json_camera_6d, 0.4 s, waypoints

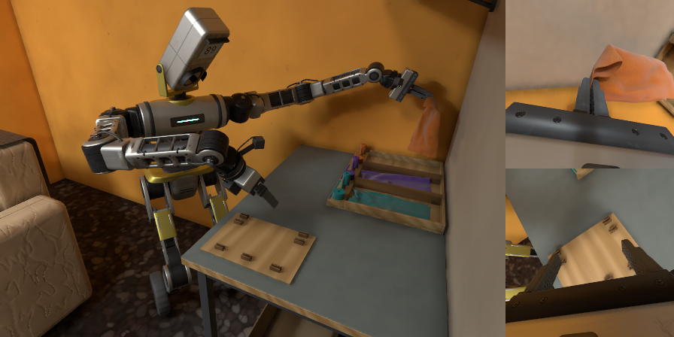R 16 67 803, 48 53 70, 64 33 -70, 100. L 642 -267 1134, 89 44 -10, -31 76 57, 3. Base. Camera 1321, -1 -90 -44
{"right": {"position": [0.016, 0.067, 0.803], "rotation": [0.602, -0.778, 0.178, 0.637, 0.333, -0.695], "gripper": 0.100}, "left": {"position": [0.642, -0.267, 1.134], "rotation": [-0.326, 0.475, -0.817, -0.314, 0.761, 0.568], "gripper": 0.003}, "base": [0.000, 0.000, 0.000]}

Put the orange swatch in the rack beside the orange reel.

{"right": {"position": [0.016, 0.067, 0.803], "rotation": [0.602, -0.778, 0.178, 0.637, 0.334, -0.695], "gripper": 0.100}, "left": {"position": [0.688, -0.237, 1.136], "rotation": [-0.312, 0.461, -0.831, -0.220, 0.816, 0.535], "gripper": 0.005}, "base": [0.000, 0.000, -0.001]}
